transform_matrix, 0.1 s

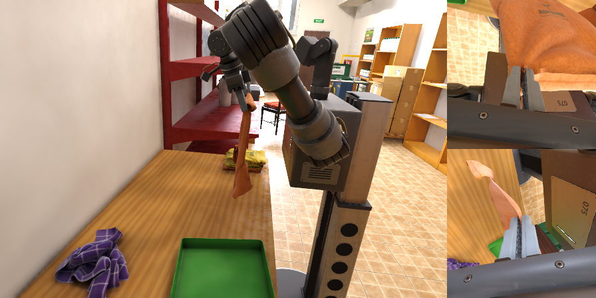R 304 -140 1247, -33 20 -92, -94 -3 33, 4. L 304 128 1237, -33 -21 -92, 7 -98 19, 6. Base. Camera 270 978 1414, 10 -93 -36, -99 -12 4
right matrix: -0.037 -0.943 -0.330 0.304 -0.979 -0.033 0.203 -0.140 -0.203 0.330 -0.922 1.247; gripper: 0.004
left matrix: 0.941 0.069 -0.332 0.304 -0.001 -0.978 -0.206 0.128 -0.339 0.195 -0.921 1.237; gripper: 0.006
base: 0.000 0.000 0.000

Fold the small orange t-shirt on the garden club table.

right matrix: -0.040 -0.931 -0.363 0.290 -0.979 -0.037 0.202 -0.149 -0.202 0.363 -0.910 1.229; gripper: 0.000
left matrix: 0.930 0.076 -0.360 0.291 0.000 -0.979 -0.205 0.121 -0.368 0.190 -0.910 1.205; gripper: 0.007
